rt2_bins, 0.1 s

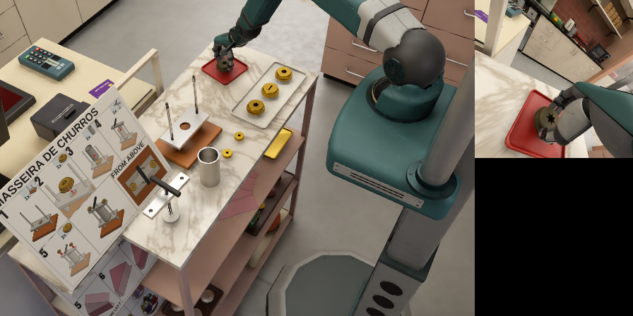R 661 -260 36, -1 0 -100, 91 -42 -1, 41, tips 16 18 124, 21 74 125, 4 74 125. Base. Camera -27 812 1135, 32 -53 -78, -86 -51 0

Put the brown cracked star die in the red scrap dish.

0 128 128 127 128 128 128 184 128 128 128 128 128 128 128 128 128 128 128 128
